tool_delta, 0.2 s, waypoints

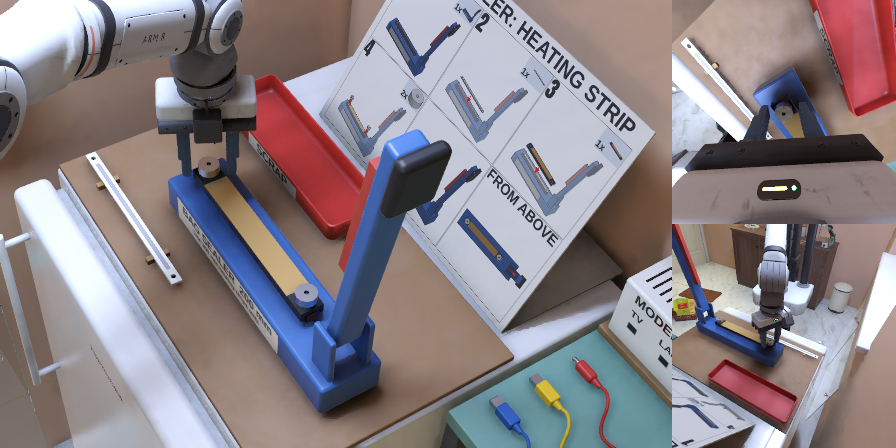R -98 976 935, 0 100 0, 99 0 11, 42. Base. Camera 1077, 4 76 65, 100 -6 0

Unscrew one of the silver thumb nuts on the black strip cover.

R499499500500500500460 B500500500
